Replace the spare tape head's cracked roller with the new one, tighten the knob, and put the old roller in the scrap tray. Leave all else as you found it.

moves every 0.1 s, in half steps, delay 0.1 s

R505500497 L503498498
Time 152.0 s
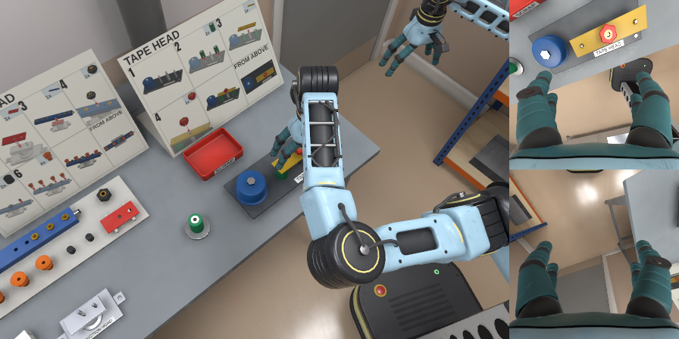C560 R599688438500600500405500470112t519434631i519566631m481566631r481434631e662651399 L527690371500600500596500529112t519566631i519434631m481434631r481566631e534647295

R505494497 L503492498
R505480497e495482496 L503480498e499484503
R505460497e498464497 L503460498e499464503
R505442497e494446494 L503442498e499448503
R505432497e491438489 L503432498e499440503
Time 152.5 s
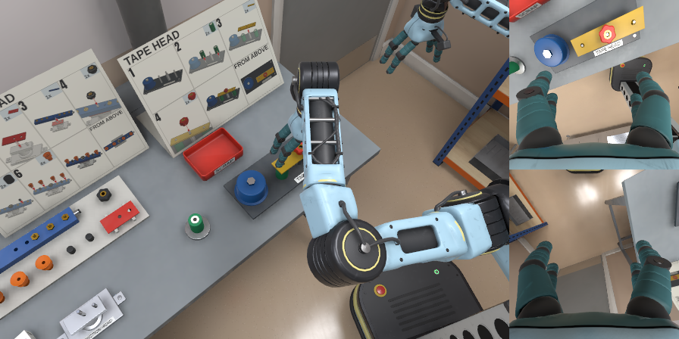C560 R599683438500600500405500470112t519434631i519566631m481566631r481434631e662646398 L527685371500600500596500529112t519566631i519434631m481434631r481566631e534642295

R505430497e490434488 L503430498e499438503
R505438497e498438497 L502438499e499438503
R505454497e504450507 L502452499e498446501
R505474497e504472507
Re502486503 L503486498
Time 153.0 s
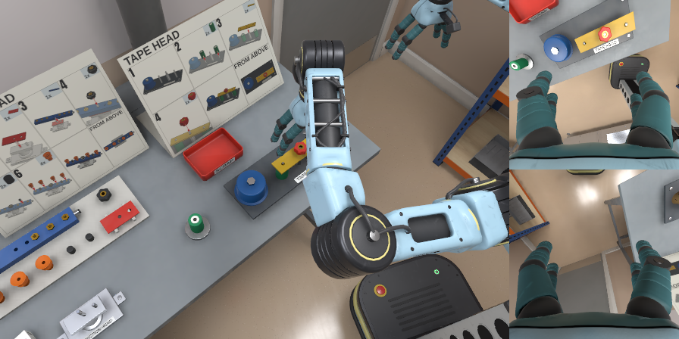C560 R599672438500600500405500470112t519434631i519566631m481566631r481434631e662635398 L527674371500600500596500529112t519566631i519434631m481434631r481566631e534631295

hold
hold
hold
hold
hold
B501503502
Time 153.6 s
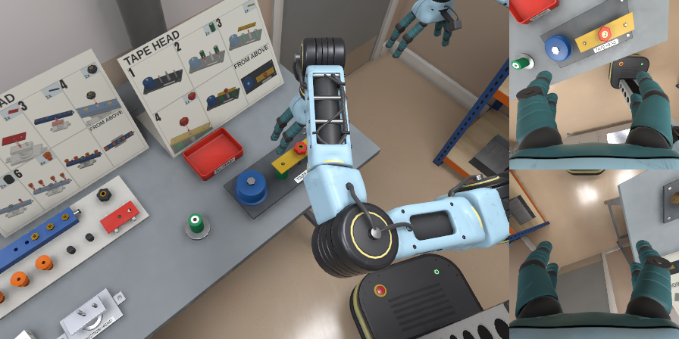C560 R599672438500600500405500470112t519434631i519566631m481566631r481434631e662635399 L527674371500600500596500529112t519566631i519434631m481434631r481566631e534631295

B504510507
B507519513
B510528519
B512536525
B515543530
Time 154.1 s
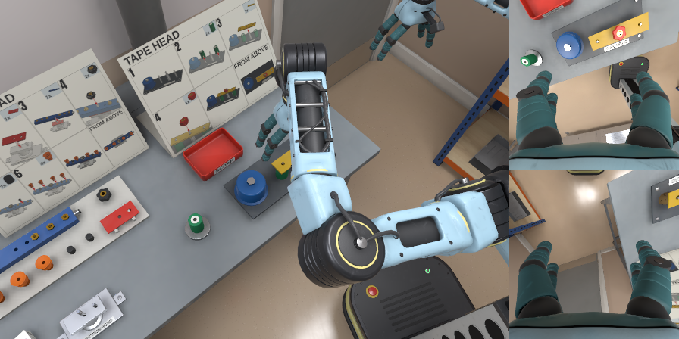C560 R582672436500600500406500465112t519434631i519566631m481566631r481434631e646635399 L513673364500600500594500534112t519566631i519434631m481434631r481566631e523631289

L500500496 B517549534
B518554537
B519558539
B519560541
B520561542
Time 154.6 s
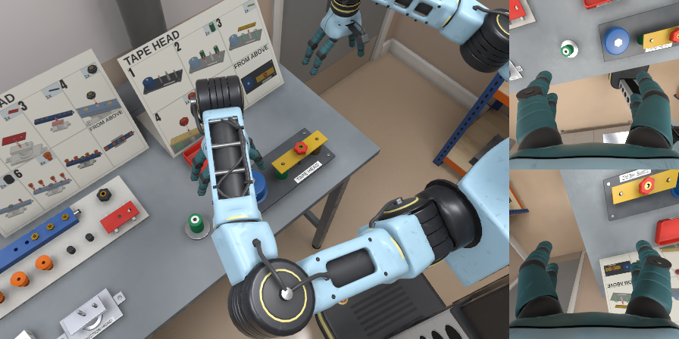C560 R536672424500600500412500453112t519434631i519566631m481566631r481434631e606635396 L478674344500600500588500547112t519566631i519434631m481434631r481566631e499631271

B520560541
B519558540
B518555538
B517551535
B515545530
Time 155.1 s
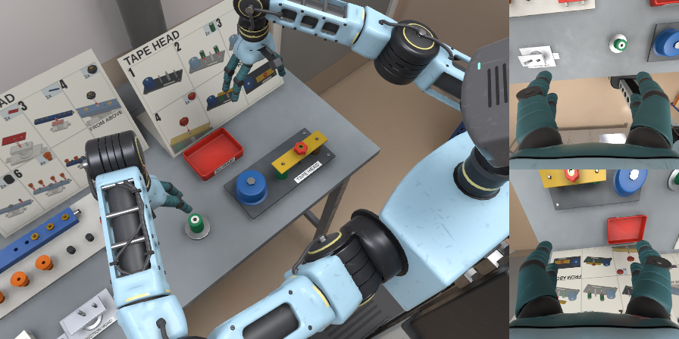C560 R491672405500600500419500441112t519434631i519566631m481566631r481434631e564634388 L444674318500600500581500559112t519566631i519434631m481434631r481566631e476631248

B513537525
B510529520
B508521515
B504513509
hold
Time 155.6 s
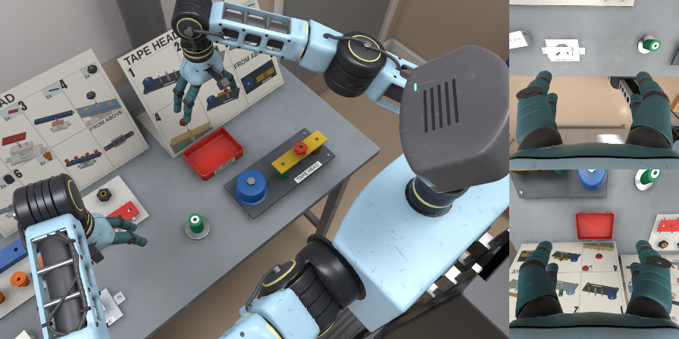C560 R470672394500600500423500436112t519434631i519566631m481566631r481434631e545634382 L430674303500600500577500564112t519566631i519434631m481434631r481566631e466630237

hold
hold
hold
hold
hold
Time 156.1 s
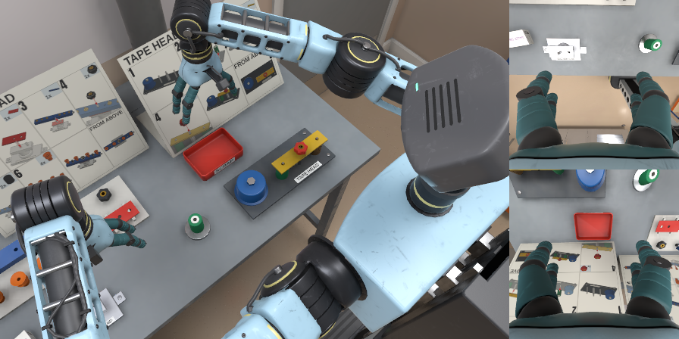C560 R471672394500600500423500436112t519434631i519566631m481566631r481434631e545635381 L430673303500600500577500564112t519566631i519434631m481434631r481566631e466631237

hold
hold
hold
hold
hold
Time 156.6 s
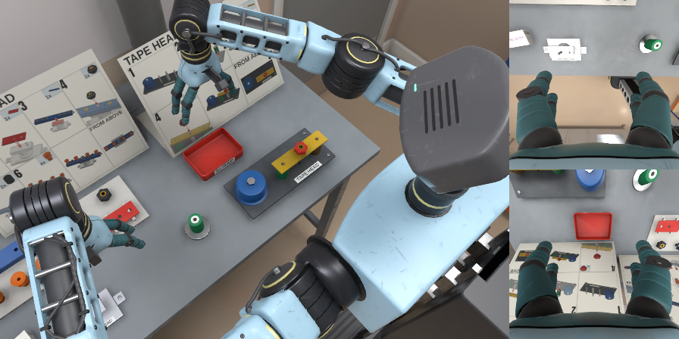C560 R471672394500600500423500436112t519434631i519566631m481566631r481434631e545635381 L430673303500600500577500564112t519566631i519434631m481434631r481566631e466631236

hold
E495501
E478503
E448506
E414511
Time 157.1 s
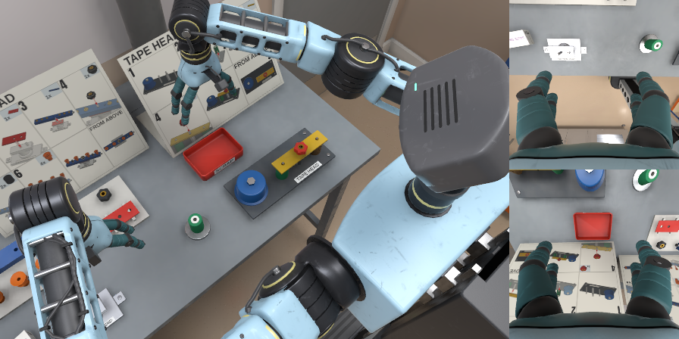C560 R471672394500600500423500436112t519434631i519566631m481566631r481434631e545635381 L430674303500600500577500564112t519566631i519434631m481434631r481566631e466631236

E383515
E361518
E350519
E351518
E365517
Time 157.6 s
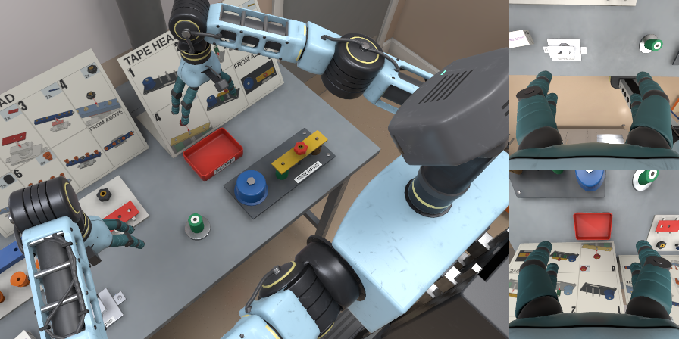C560 R471672394500600500423500436112t519434631i519566631m481566631r481434631e545635381 L430674303500600500577500564112t519566631i519434631m481434631r481566631e466631236

E391514
E426509
hold
hold
hold
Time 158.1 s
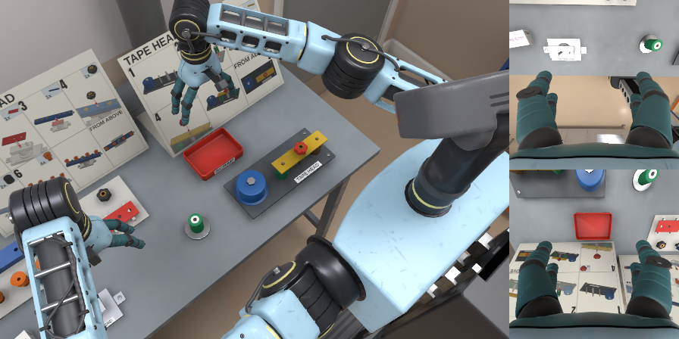C560 R471672394500600500423500436112t519434631i519566631m481566631r481434631e545635381 L430674303500600500577500564112t519566631i519434631m481434631r481566631e466631236

hold
hold
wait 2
R525502506500492500500t500512500i500488500m500488500r500512500
R550508514500482502500
R586516526500468502500t500511500i500489500m500489500r500511500
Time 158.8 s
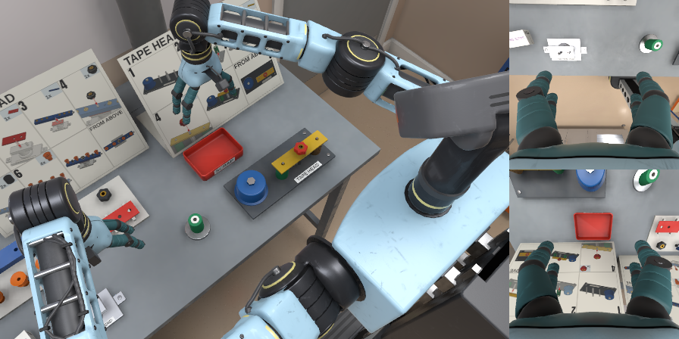C560 R473672394500600501425500433099t519443632i519558632m481558632r481442632e547635387 L430674303500600500577500564112t519566631i519434631m481434631r481566631e466631236

R616522538498456501500t500510499i500490499m500490499r500510499
R637526545498448500500t500511500i500490500m500490500r500510500e625520634
R650528546499442498500t500511500i500489500m500489500r500511500e635514614
R652530544499440498500t500512500i500489500m500489500r500511500e636516596
R654530545499440496500t500512500i500489500m500489500r500511500
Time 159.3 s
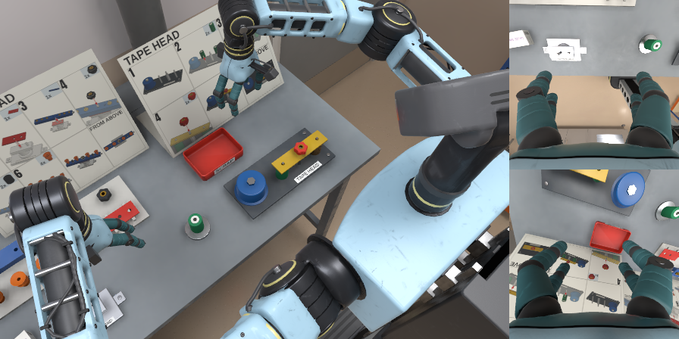C560 R496677402498600501451500413069t519458631i519544631m481544631r481456631e571639413 L430674303500600500577500564112t519566631i519434631m481434631r481566631e466631236

R651530546499440496500t500511500i500489500m500489500r500511500
R651528548499440496500t500512500i500489500m500489500r500511500
R651530548499440498500t500511500i500488500m500488500r500512500
R651528548499440498500t500505500i500488500m500488500r500512500
R651530546499440498500t500504500i500494500m500494500r500506500
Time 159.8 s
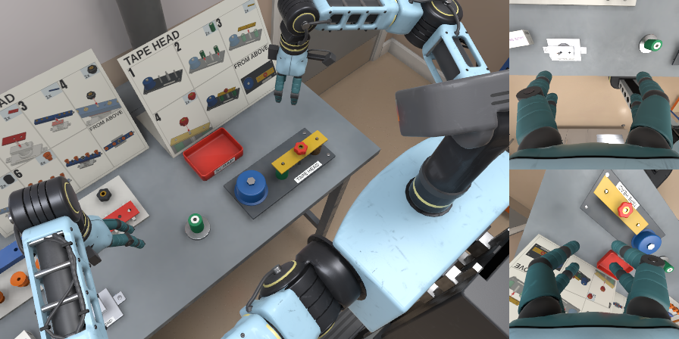C560 R525683412498600500488500401037t519475631i519528632m481528632r481472632e600644423 L430674303500600500577500564112t519566631i519434631m481434631r481566631e466631236

R651528546499440496500i500498499m500498499r500502499
R651528548499440496500t500506499i500494498m500494498r500506498
R651528548499440498500t500501500i500498500m500498500r500502500
R651530548500440498500
R649530547500440498500
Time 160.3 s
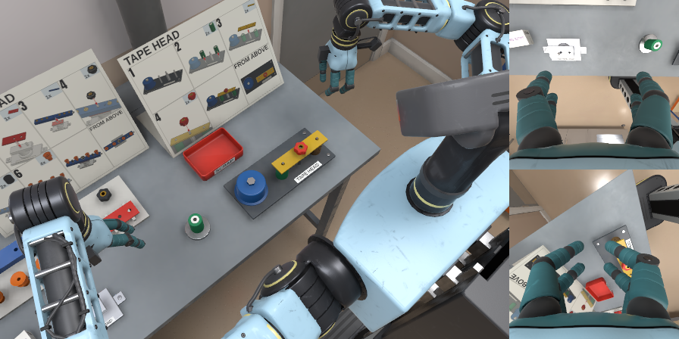C560 R553688421499600500528500404029t519478631i519523631m481523631r481477631e629649420 L430673303500600500577500564112t519566631i519434631m481434631r481566631e466631236

R647528547500440498500
R640526543500444498500
R617522536500452498500
R592516528500464498500
R556510515500476498500
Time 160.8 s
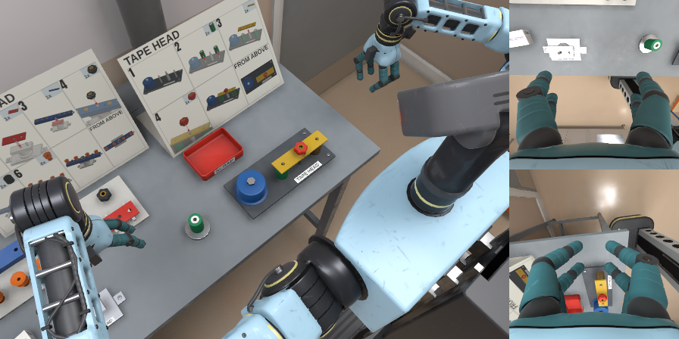C560 R578693429499600500559500419030t519477631i519523631m481523631r481477631e651649408 L431673303500600500577500564112t519566631i519434631m481434631r481566631e466631237

R531504509
hold
hold
R502500499
hold
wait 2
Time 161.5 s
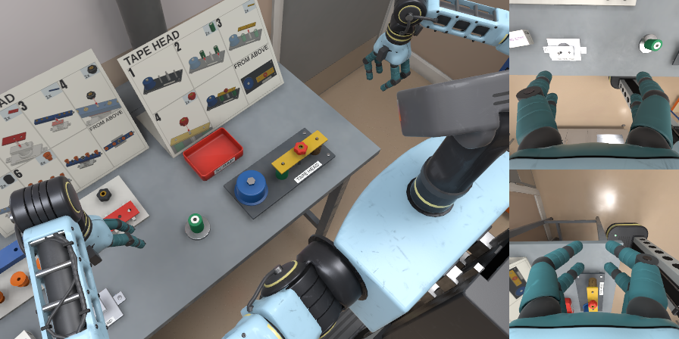C560 R581694430500600500564500423030t519477631i519523631m481523631r481477631e653649405 L430673303500600500577500564112t519566631i519434631m481434631r481566631e466631237

hold
R503498497
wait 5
L502500499500502500500
L502504500502508499500
L503512505505518497500
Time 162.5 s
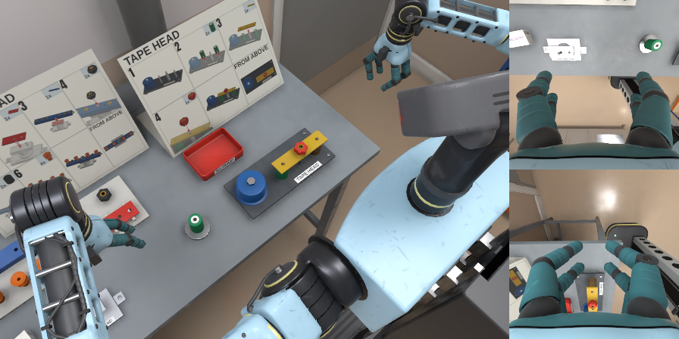C560 R582694430500600500563500423030t519477631i519523631m481523631r481477631e654649405 L430673303500600500577500564112t519566631i519434631m481434631r481566631e466631237

L502520509508530494500e489528502
L503528515511544490500e482542506
L505534524515558489500e480554506
L509542533519570488500e477560511
L513548542523584489500e474568516
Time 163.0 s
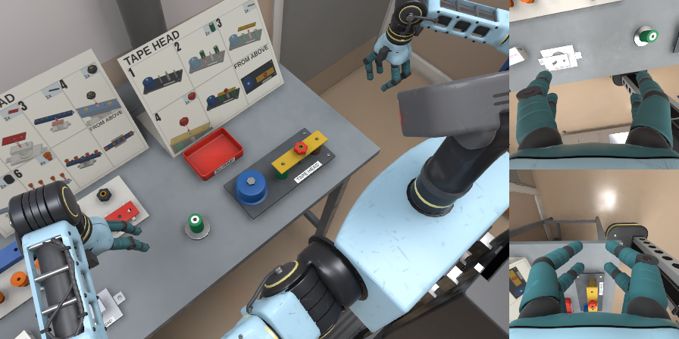C560 R582694430500600500563500423030t519477631i519523631m481523631r481477631e653649405 L431678306506600505590492542112t519566631i519434631m481434631r481566631e463638237

L518552554527596490500e469578528
L525556568533608491500e467584537
L534558584537620492500e463588551
L545556599542632496500e464588565
L556552612549644501500e465582578
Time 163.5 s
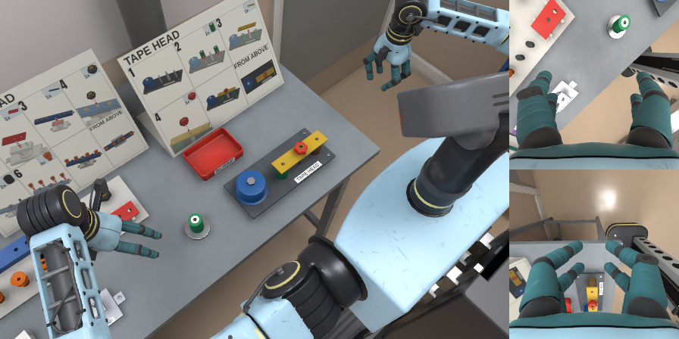C560 R582694430500600500563500423030t519477631i519523631m481523631r481477631e653649405 L435689319521597516595484473112t519566631i519434631m481434631r481566631e457654245

L569546625554654505500e468580593
L583540635559662510500e471572606
L596530642563668513500e476566620
L610520645566674518500e481552631
L622510644569678520500e487538641
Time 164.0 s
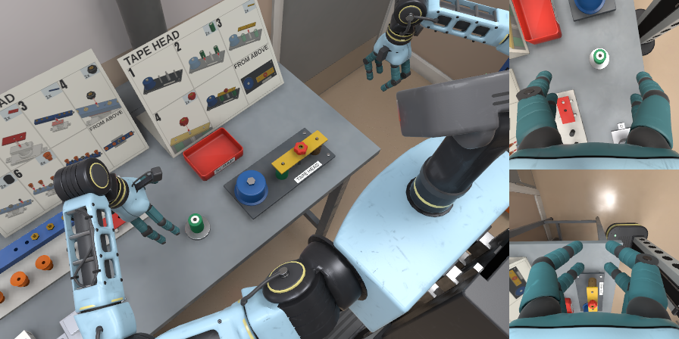C560 R582694430500600500563500423030t519477631i519523631m481523631r481477631e654649405 L450697344537591519522511403112t519566631i519434631m481434631r481566631e451668266

L633502640571682523500e496524647
L643494632570684525500e505512651
L650488622570684527500e514496651
L653484608565684528500e523484647
L652482595561680529500e532472643
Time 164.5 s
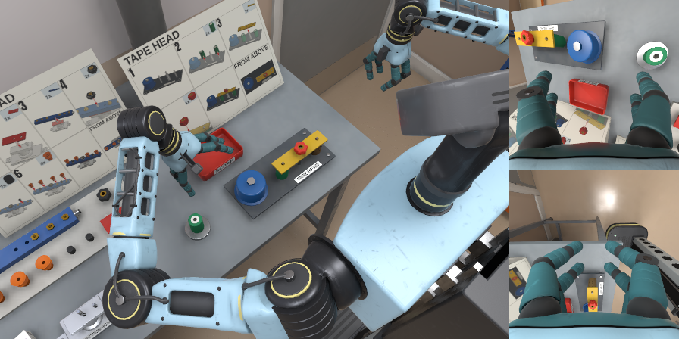C560 R582694430500600500563500423030t519477631i519523631m481523631r481477631e654649405 L476697370542590510419542460112t519566631i519434631m481434631r481566631e452671294

L648480580557676530500e542464637
L643482566550670530500e548458626
L634484552544662531500e553456613
L624488540538652530500e556452602
L612492531530642530500e557454588
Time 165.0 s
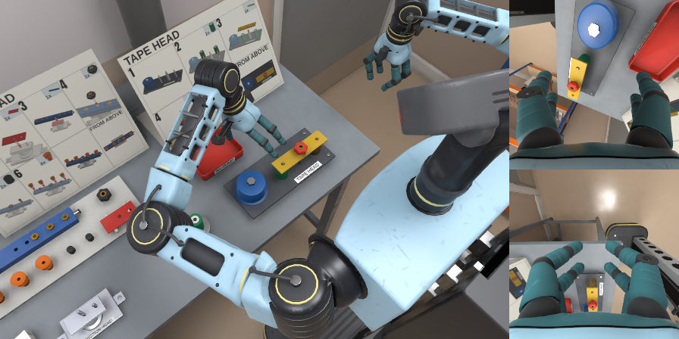C560 R582694430500600500563500423030t519477631i519523631m481523631r481477631e654649405 L503694385528596500432520571112t519566631i519434631m481434631r481566631e461663319

L597494523524630528500e558456577
L585496516518616527500e556456567
L571498511515600524500e549462553
R499498498 L558500506511586521500e542466541
L547500503508570518500e537474533
